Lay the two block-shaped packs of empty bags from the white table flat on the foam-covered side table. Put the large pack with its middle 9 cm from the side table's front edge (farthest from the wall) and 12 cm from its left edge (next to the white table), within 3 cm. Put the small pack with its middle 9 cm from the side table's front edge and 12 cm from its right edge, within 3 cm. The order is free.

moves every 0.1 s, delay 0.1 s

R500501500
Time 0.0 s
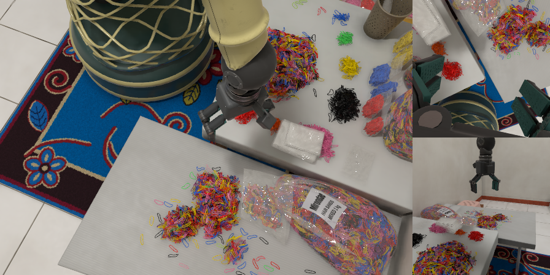C570 R519674321500600500408500461112e476510355

R505504500499498499500
R512508500497494497500
R517511500495490495500e501505496
R520512500494488494500e500505495
R520511500493486493500e503505499
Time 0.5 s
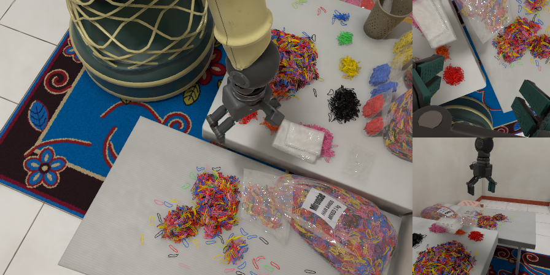C570 R524678321505600496413502451112e477512354

R518510500493486492500
R512508500495490494500
R505504499497496497500e497500496
R501501500e492498493
Re491498493
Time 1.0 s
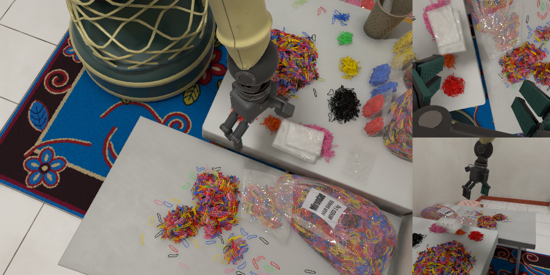C570 R531681321516598489423505437112e479516352

R500501500
Re490499492
Re487499489
Re488500489
Re488500489
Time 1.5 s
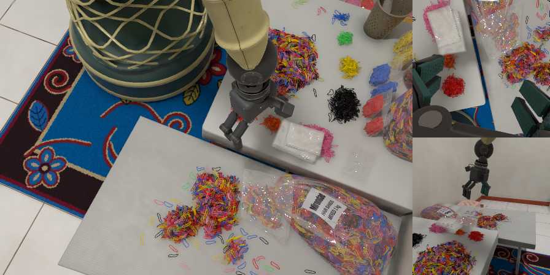C570 R531681321516598489423505437112e475516348

Re487501489
Re485501487
Re483502485
Re482503484
Re480505482
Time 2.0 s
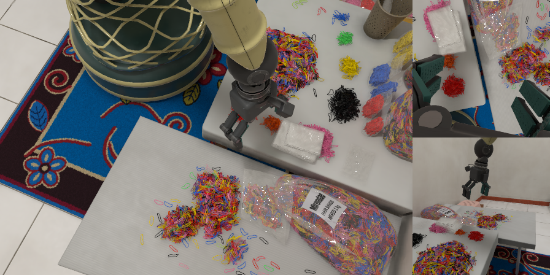C570 R531681321516598489423505437112e469518341

Re478506481
Re475508479
Re473511477
Re471514475
Re469517474
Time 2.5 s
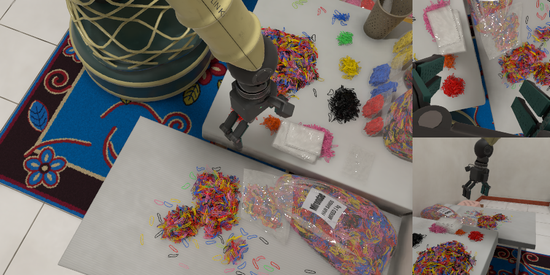C570 R531681321516598489423505437112e458523330

R500501499e469519475
Re468522475
R500501500500500500478e468525476
R504504500498496498500e479519484
R510507499495490495500e496509495
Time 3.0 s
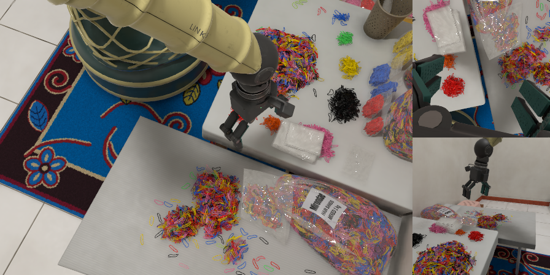C570 R531681321516598489423505436109e442536316

R515509500493487493500e505503500
R516510500493486492500e507503501
R516510500493486492500e504506499
R517510500493486492500e499512495
R517510500493485492500e495517492
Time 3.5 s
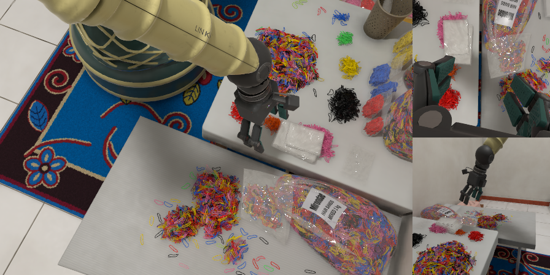C570 R539686321533593483443505418090e443541314

R518510500493485492500e488526487
R520512500493486492500e486533485
R521513500493487493500e491532488
R520512500494490494500e498525493
R517510500497494496500e502516497
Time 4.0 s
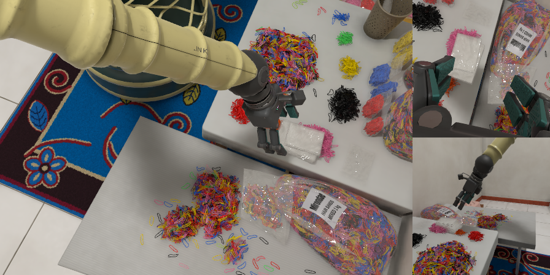C570 R550692321549586483466501406090e440556308

R510507500e502508499
R504503500e501502500
Re499498500
hold
hold
hold
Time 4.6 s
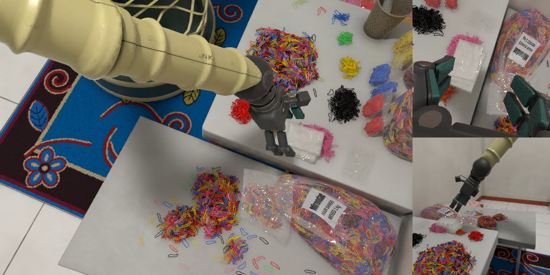C570 R554694321552584484469500405090e441561307

hold
R500502501
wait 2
R501501500
R506504503
R512509506
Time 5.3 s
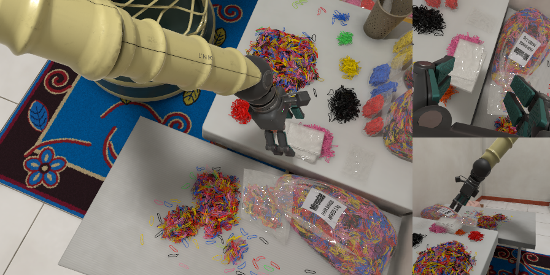C570 R554694321552584484469500405090e441562307

R521514509
R527519511e528515508
R528524509499501500500e527518508
R524525504499501500492e523521507
R518523500e516519505
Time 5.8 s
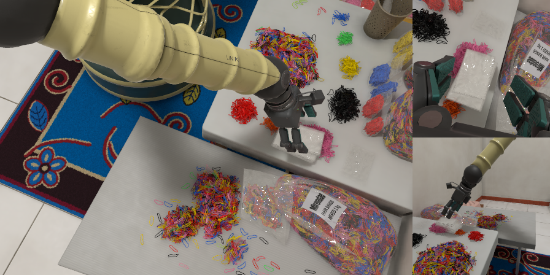C570 R565702326551584483469500405090e453570311

R512519497e512515504
R508514497e508509503
R505510498
R503506499
hold
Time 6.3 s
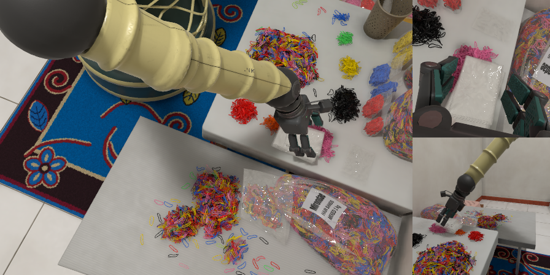C570 R572711325551584483469500405082e460578313

hold
R500500500500500500476
hold
R500501500
hold
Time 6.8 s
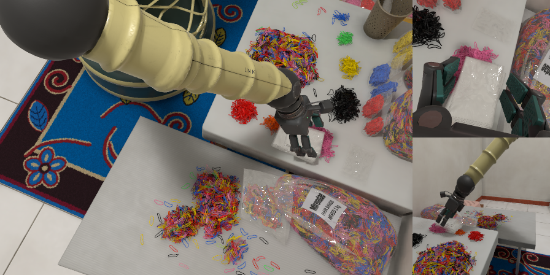C570 R572711325551584483469500405069e460579313

hold
hold
hold
hold
hold
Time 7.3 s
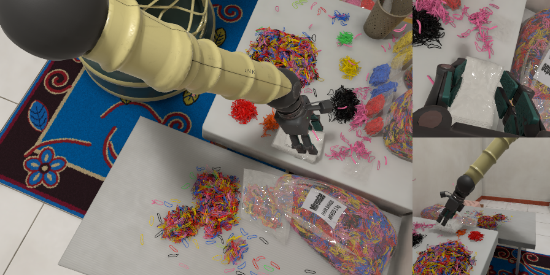C570 R572712325551584483469500405058e460579313

hold
R497493499
R493484497
R490476496
R489474496
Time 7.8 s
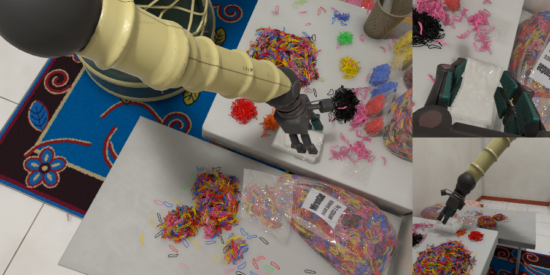C570 R571708325551584483469500405058e458575313

R491478496
R494485498
R497494499
hold
R500501500
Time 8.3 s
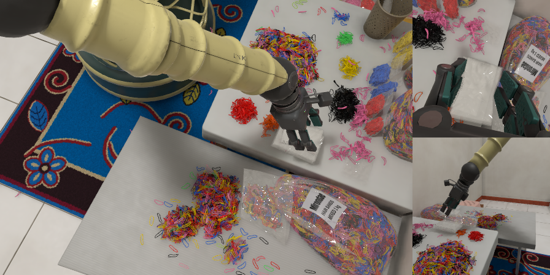C570 R567698323551584483469500405058e454566311

hold
hold
hold
hold
hold
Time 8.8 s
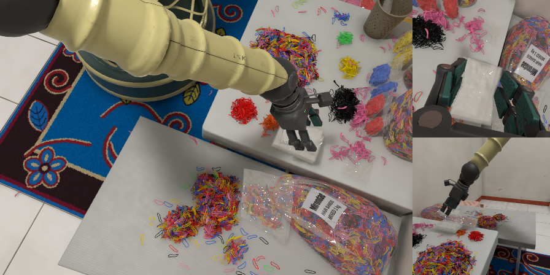C570 R567698323551584483469500405058e454566312

hold
hold
R492499496
R482498492e482491494
R470497486e472489491
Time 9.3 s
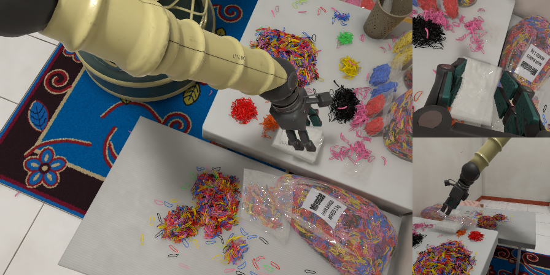C570 R566698322551584483469500405058e452565311

R461498482e462491488
R454500480e455493487
R451501478500501500500e454492489
R452502477e455493491
R452504478500501500500e456493493
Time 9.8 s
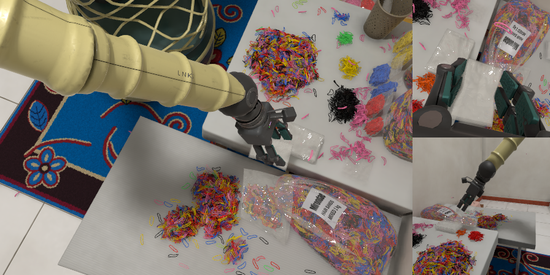C570 R544696312551584482468499405058e431563304

R451505478
R451506477500501500500
R452508477501501500500
R452508478501501500500e460495500
R452508478500501500500
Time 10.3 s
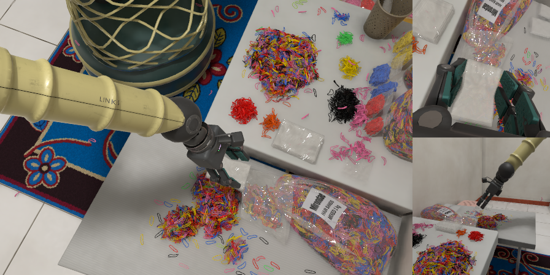C570 R518699299552584482467500406058e406564300

R452507478
R451509478500502501500
R452508478e459500505
R452507478
R451507477500501500500
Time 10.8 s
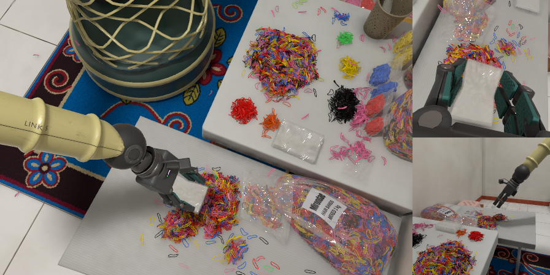C570 R491703286551584481464500407058e382565301

R452509478
R453509478500501500500e468498509
R453512478
R453516479500501501500
R455521480
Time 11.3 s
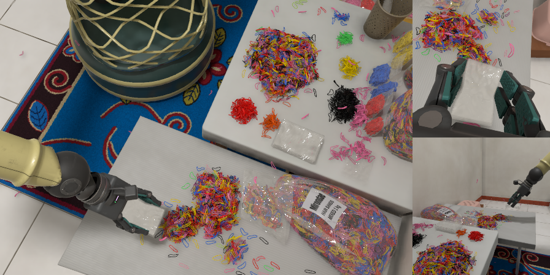C570 R465707273551584480463500407058e363566305

R459526481
R466532484
R476533488
R485530493
R492524497
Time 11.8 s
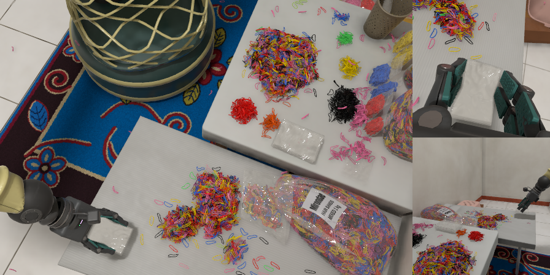C570 R445722263550584480463500407058e356575306

R496519499
R498513500
R500506500
hold
hold
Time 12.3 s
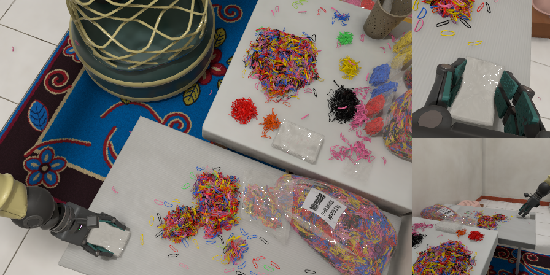C570 R443731263550584480463500407058e354583306

R500501500
hold
hold
hold
R500501500500500500540
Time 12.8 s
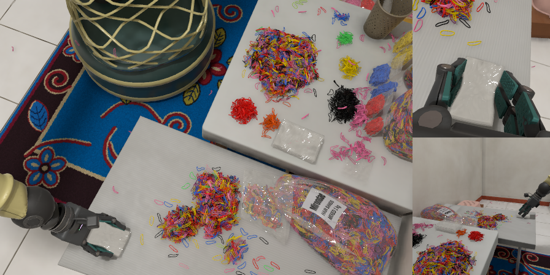C570 R443731262550584480463500407058e354583306

R500501500500500500540
R500500500500500500540
R500500500500500500527
hold
hold
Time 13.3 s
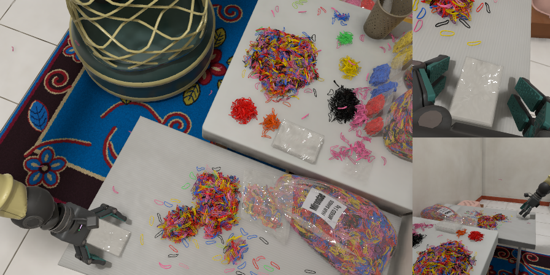C570 R442731262550584480463500407102e354583306

hold
hold
hold
hold
hold
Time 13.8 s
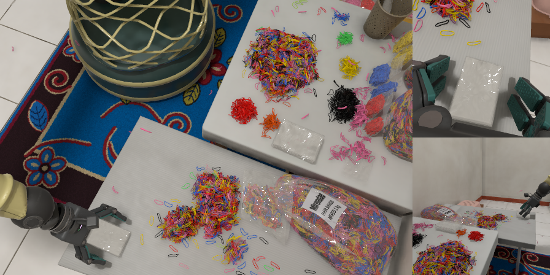C570 R442731262550584480463500407102e354583306

hold
hold
hold
hold
hold
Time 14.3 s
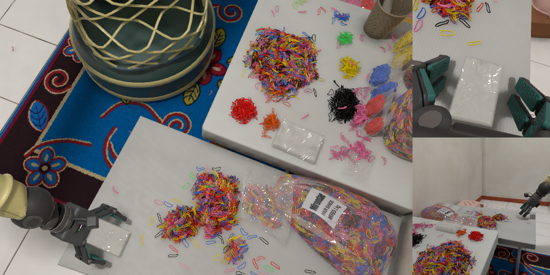C570 R442731262550584480463500407102e354583306

hold
hold
hold
hold
hold
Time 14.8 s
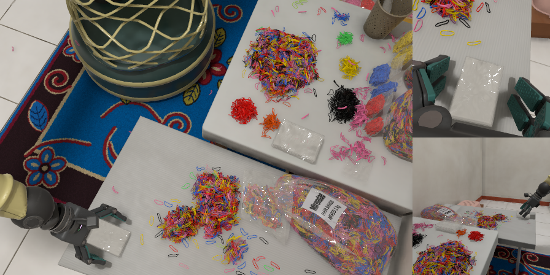C570 R442731262550584480463500407102e354583306

hold
hold
hold
hold
hold
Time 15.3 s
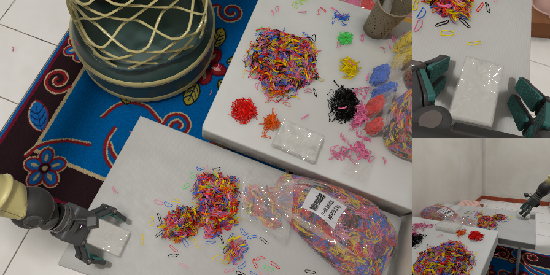C570 R442731262550584480463500407102e354583306

hold
hold
hold
hold
hold
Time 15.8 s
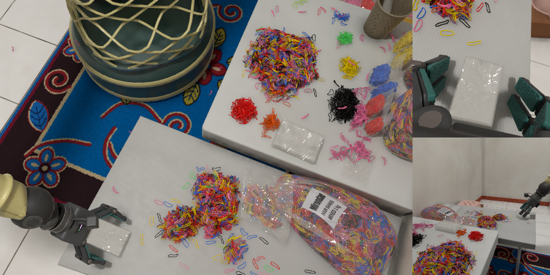C570 R442731262550584480463500407102e354583306

hold
hold
hold
hold
hold
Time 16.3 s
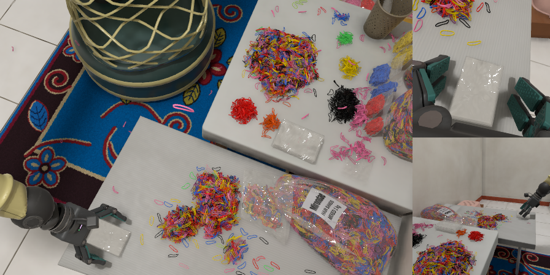C570 R442731262550584480463500407102e354583306

hold
hold
hold
hold
hold
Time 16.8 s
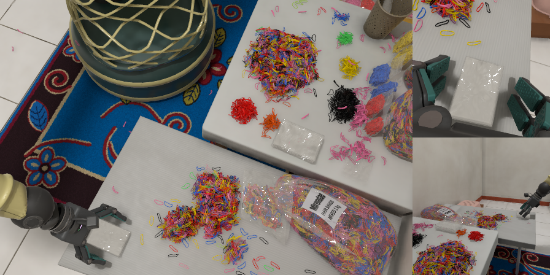C570 R442731262550584480463500407102e354583306

hold
hold
hold
hold
hold
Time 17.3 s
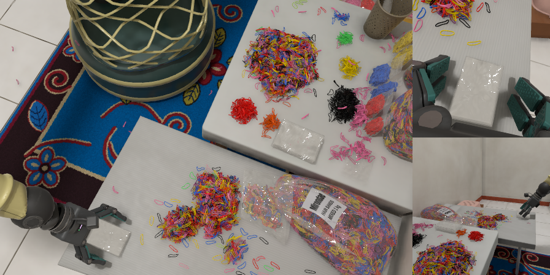C570 R442731262550584480463500407102e354583306

hold
hold
hold
hold
hold
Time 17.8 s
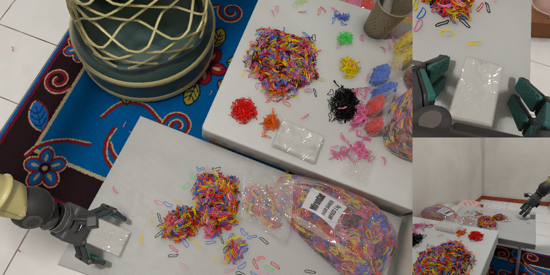C570 R442731262550584480463500407102e354583306

hold
hold
hold
hold
hold
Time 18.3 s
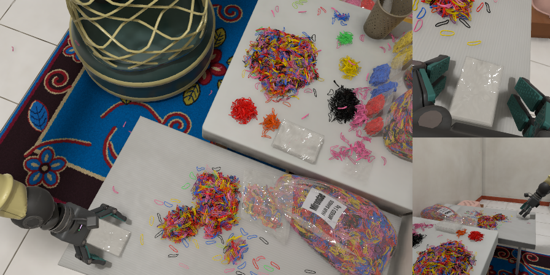C570 R442731262550584480463500407102e354583306

hold
hold
hold
hold
hold
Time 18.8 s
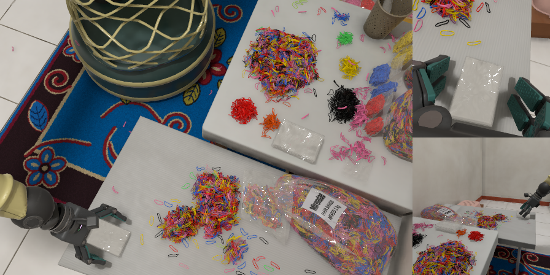C570 R442731262550584480463500407102e354583306

hold
hold
hold
hold
hold
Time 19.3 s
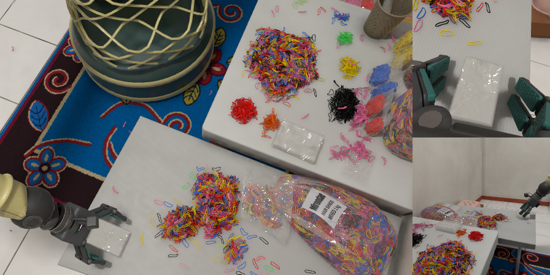C570 R442731262550584480463500407102e354583306

hold
hold
hold
hold
hold
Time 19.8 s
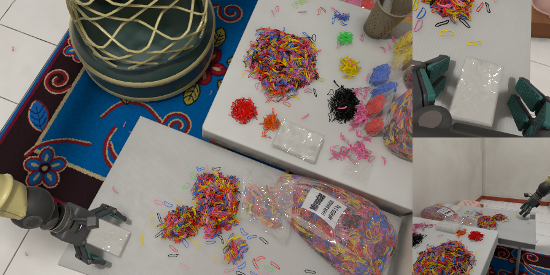C570 R442731262550584480463500407102e354583306

hold
hold
hold
hold
hold
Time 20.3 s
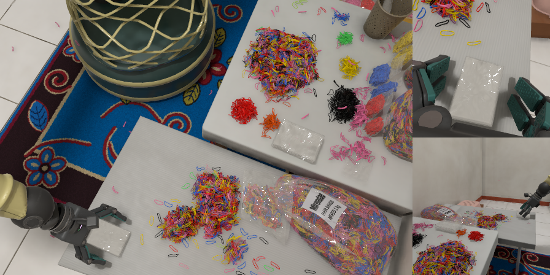C570 R442731262550584480463500407102e354583306

hold
hold
hold
hold
hold
